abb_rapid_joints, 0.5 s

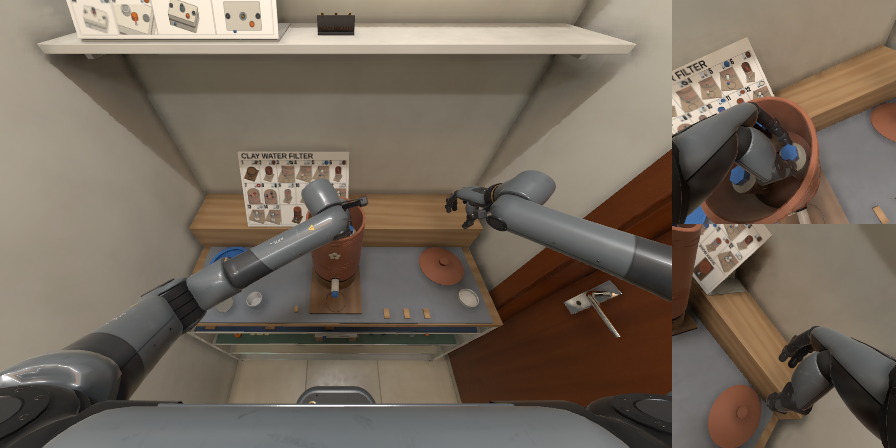R joints 24 84 -43 110 56 -40 28, 585 -375 366, 5 -10 -99, 96 27 2, 52, tips 17 12 124, 27 81 125, 6 81 124, -13 41 66. L joints 37 24 -51 101 25 -77 73, 566 -36 335, -15 -29 -95, -99 -3 16, 10, tips 16 -26 124, 25 -61 125, 6 -44 64, -13 -42 57. Torso joints 925. Base. Head 0 50. Camera 127 -1 875, 64 0 -77, 0 -100 0
T_ROB_R: MoveAbsJ [24.4,84.1,-42.8,110.1,55.7,-39.7,27.9], vmax, fine, tool0;
T_ROB_R: g_MoveTo 52.0;
T_ROB_R: Set_thumb [16.7,12.5,123.7];
T_ROB_R: Set_index [26.6,80.5,124.6];
T_ROB_R: Set_middle [5.6,81.4,124.2];
T_ROB_R: Set_ring [-13.2,40.7,66.3];
T_ROB_L: MoveAbsJ [37.0,24.1,-51.2,100.8,24.7,-76.9,72.8], vmax, fine, tool0;
T_ROB_L: g_MoveTo 9.9;
T_ROB_L: Set_thumb [16.0,-26.3,123.5];
T_ROB_L: Set_index [24.8,-61.1,124.6];
T_ROB_L: Set_middle [5.6,-44.5,63.8];
T_ROB_L: Set_ring [-13.5,-42.3,56.9];
Set_torso [924.7];
Set_base [0.0,0.0,0.0];
Set_head [0.0,50.0];

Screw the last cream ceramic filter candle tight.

T_ROB_R: MoveAbsJ [24.5,84.0,-42.8,110.1,55.7,-39.8,27.9], vmax, fine, tool0;
T_ROB_R: g_MoveTo 52.4;
T_ROB_R: Set_thumb [16.8,12.6,123.7];
T_ROB_R: Set_index [27.1,80.7,124.6];
T_ROB_R: Set_middle [5.6,81.5,124.2];
T_ROB_R: Set_ring [-13.4,40.7,66.0];
T_ROB_L: MoveAbsJ [40.4,27.3,-50.4,98.4,39.0,-70.0,51.5], vmax, fine, tool0;
T_ROB_L: g_MoveTo 0.0;
T_ROB_L: Set_thumb [18.4,-41.2,119.6];
T_ROB_L: Set_index [23.8,-48.8,119.8];
T_ROB_L: Set_middle [5.6,-44.5,64.0];
T_ROB_L: Set_ring [-13.4,-42.6,56.5];
Set_head [0.2,50.0];
